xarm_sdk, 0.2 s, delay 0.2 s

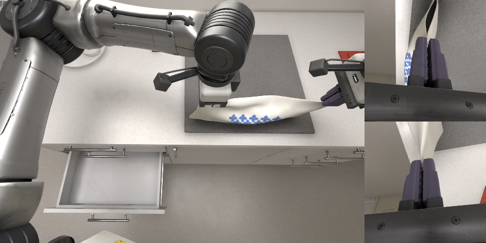R 513 -257 1099, 1 0 -100, 95 31 1, 2. L 421 24 1100, 0 0 -100, 95 31 0, 2. Base. Camera 213 18 1463, 34 12 -93, 32 -95 0
right.set_servo_cartesian([512.9, -257.4, 1099.3, 179.4, 0.2, 108.2])
right.set_gripper_position(18)
left.set_servo_cartesian([421.1, 24.0, 1099.8, 179.8, 0.1, 108.0])
left.set_gripper_position(17)
base.move(0.0, 0.0, 0.0)

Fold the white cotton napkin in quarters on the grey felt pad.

right.set_servo_cartesian([508.3, -258.8, 1102.0, 179.8, 0.1, 108.2])
right.set_gripper_position(0)
left.set_servo_cartesian([416.4, 22.7, 1101.8, 179.9, 0.1, 108.0])
left.set_gripper_position(0)
base.move(0.0, -0.1, 0.0)
